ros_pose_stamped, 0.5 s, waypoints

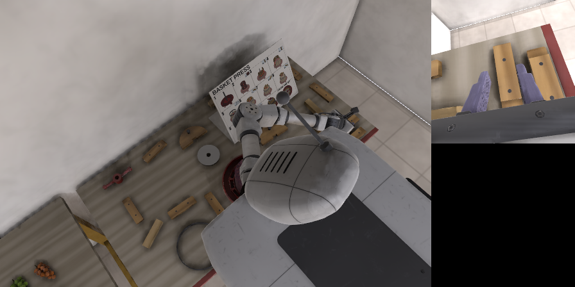R 357 -637 784, -1 -71 -71, -100 1 0, 39. Base. Camera 71 218 2147, 38 -22 -90, -62 -78 -8
pose: {position: {x: 0.3566, y: -0.6366, z: 0.7838}, orientation: {x: 0.648, y: -0.658, z: 0.271, w: 0.271}}
gripper: {position: 0.0391}
base: {forward: 0.0000, left: 0.0000, turn_left: 0.000}

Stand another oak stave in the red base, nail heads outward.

pose: {position: {x: 0.3543, y: -0.6520, z: 0.7445}, orientation: {x: 0.646, y: -0.660, z: 0.268, w: 0.275}}
gripper: {position: 0.0511}
base: {forward: -0.0001, left: 0.0000, turn_left: 0.000}
